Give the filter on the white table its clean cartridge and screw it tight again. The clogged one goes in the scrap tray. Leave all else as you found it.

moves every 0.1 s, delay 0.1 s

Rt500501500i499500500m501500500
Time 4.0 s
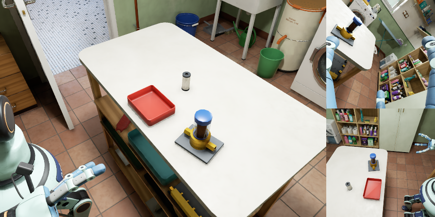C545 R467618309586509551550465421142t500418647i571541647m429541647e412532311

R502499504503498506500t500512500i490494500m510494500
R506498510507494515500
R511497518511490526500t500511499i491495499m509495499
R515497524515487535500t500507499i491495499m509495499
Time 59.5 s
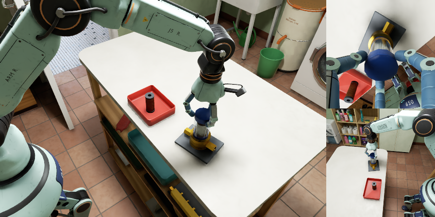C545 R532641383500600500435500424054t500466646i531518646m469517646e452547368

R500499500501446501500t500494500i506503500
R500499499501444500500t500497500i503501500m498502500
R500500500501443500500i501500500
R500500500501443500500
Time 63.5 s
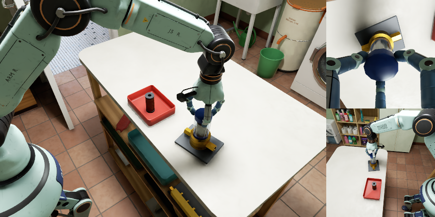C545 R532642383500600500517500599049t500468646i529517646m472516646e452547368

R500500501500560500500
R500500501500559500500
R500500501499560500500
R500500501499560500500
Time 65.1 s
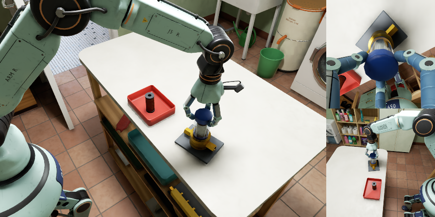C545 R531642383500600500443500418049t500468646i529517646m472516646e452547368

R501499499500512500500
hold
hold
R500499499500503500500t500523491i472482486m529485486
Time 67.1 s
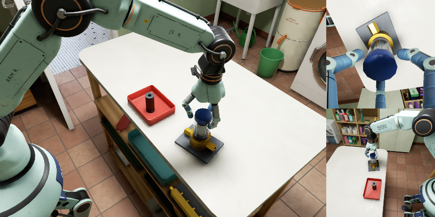C545 R532642383500600500600500497065t500460646i535520646m465520647e452548368

R500500500501441501500
R500500500501442501500
R500500500500442500500
R500500500500442500500
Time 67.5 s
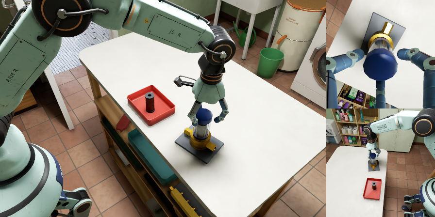C545 R532642383500600500566500575065t500460646i535520646m465520647e452548368

R500500500501441500500
R500500500501442500500
R500500500500442500500
R500500500500442500500
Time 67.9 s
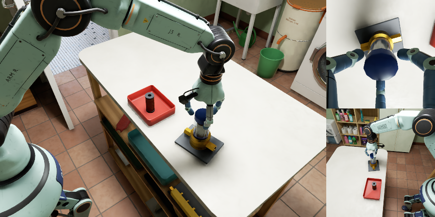C545 R532642383500600500485500599065t500460646i535520646m465520647e452548368

R500500500500441501500
R500500500501442501500
R500500500501446500500
R500500500500466500500
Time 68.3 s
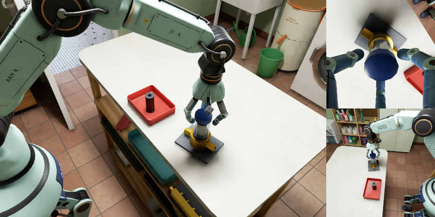C545 R532642383500600500414500552065t500460646i535520646m465520647e452548368

R500500500500488500500
R500500500
hold
Rt500504500i496498500m504498500
R500500500500503500500
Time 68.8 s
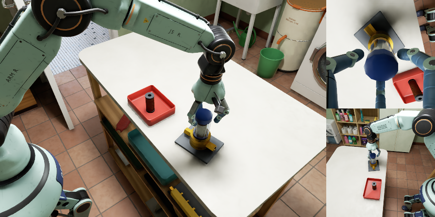C545 R532642383500600500406500534065t500460646i535520646m465520647e452548368

R500500500500505500500t500504500m504498500
R500500500500504500500t500504500i496498500m504497500
R500500500500504500500t500504500m504497500
R500500500500512500500t500504500i501500500m504497500
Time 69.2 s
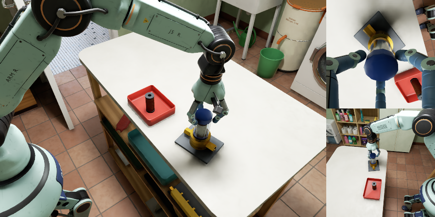C545 R532642383500600500408500538056t500465646i531518646m469518647e452548368

R500500500500524500500t500504499i494497499m507496498
R500500500499539500500t500516495i478488492m521488491
R500500500499553500500t500527489i465481482m533480481
R500500500499559499500t500530486i462479478m537478477
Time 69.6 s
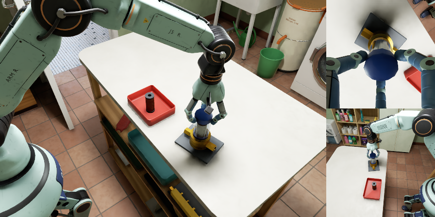C545 R532642383500600500426500568051t500467646i530517646m471517647e452548368

R500500500499560499500t500530486i463480478m536478478
R500500500500560500500
R500500500500561500500m535478478
R500500500499560500500
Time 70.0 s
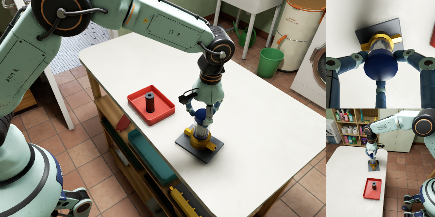C545 R532642383500600500495500600049t500468646i529516646m472517646e452548368

R500500500499560500500
R500500500499560499500
R500500500499560499500
R500500500499560500500
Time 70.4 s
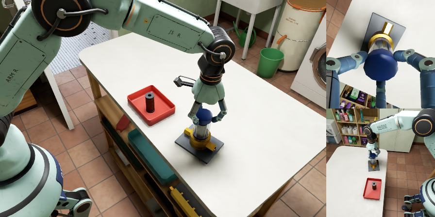C545 R532642383500600500582500557049t500468646i529516646m472516646e452548368

R500500500499560500500
R500500500499560500500
R500500500499559500500
R500500500499559500500
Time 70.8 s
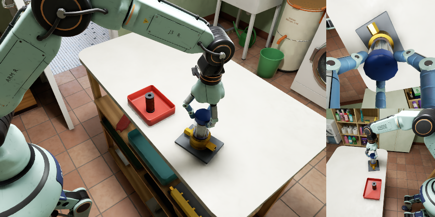C545 R531642383500600500596500471049t500468646i529516646m472516646e452548368

R500500500499560500500
R500500500499560500500
R500500500499560500500
R500500500499559500500
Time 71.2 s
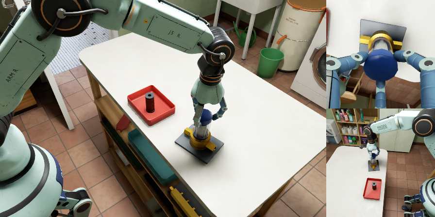C545 R531643383500600500538500407049t500468646i529516646m472516646e452548368

R501500500499560500500
R501500500499560500500
R500500500499556500500
R500500500499535500500
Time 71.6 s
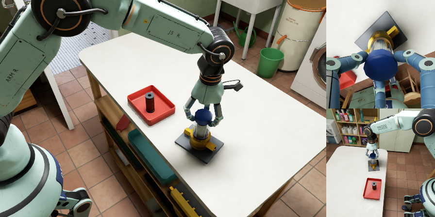C545 R532643383500600500451500413049t500468646i528517646m472516646e452548368

hold
R500499500500502500500
hold
hold
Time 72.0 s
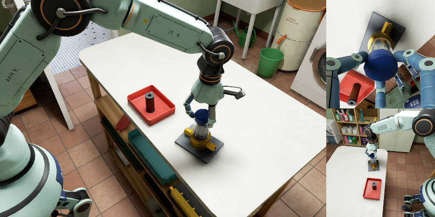C545 R532643383501600500427500432049t500468646i529517646m472516646e452547368

hold
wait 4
R500499500500503501500t500516495i480489493m520488492
R500499500500505501500t500499500i499500500m501500500
Rt500498500i502501500m498501500
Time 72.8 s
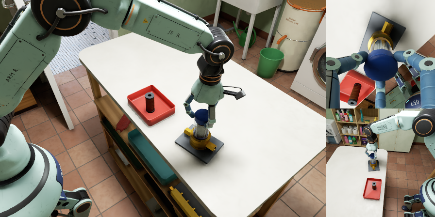C545 R532643383500600500426500433050t500468646i529517646m472517646e452548368

R500499500500496500500t500496500i503502500m497502500
R500500500500476500500t500495500i504502500m495502500
R500500500501457500500t500494500i504502500m495502500
R500500500501448500500t500496500m497502500
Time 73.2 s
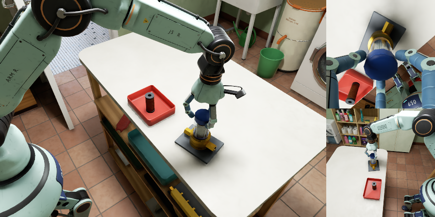C545 R532642383500600500429500429056t500464646i531518646m469518647e452548368

R500500499500445500500
R500500499500445500500
R500500500501444501500
R500500500501444501500
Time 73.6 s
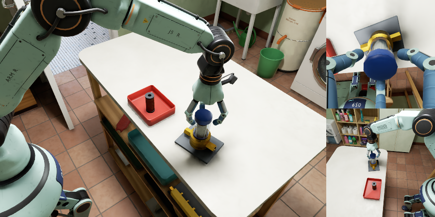C545 R532642383500600500509500400064t500460646i535520646m466520647e452548368

R500500500501444500500
R500500500501445500500
R500500500500445500500
R500500500500444500500
